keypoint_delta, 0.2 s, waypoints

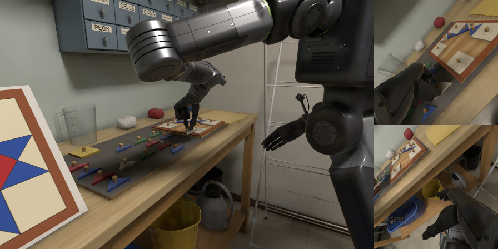R 355 313 862, -71 45 -54, -36 42 83, 96, tips 15 -12 123, 21 106 124, 4 106 125, -13 107 122, -28 104 102. L 6 228 826, 0 100 0, 68 0 -73, 1, tips 15 -35 125, 16 -59 126, 7 -44 69, -10 -41 61, -21 -40 55. Base. Camera 305, 0 26 97, 100 1 0

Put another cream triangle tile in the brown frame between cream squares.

R500500500 L519495541497500503505500498t501495499i501504498m500500500r500501500l500500500 B500500500
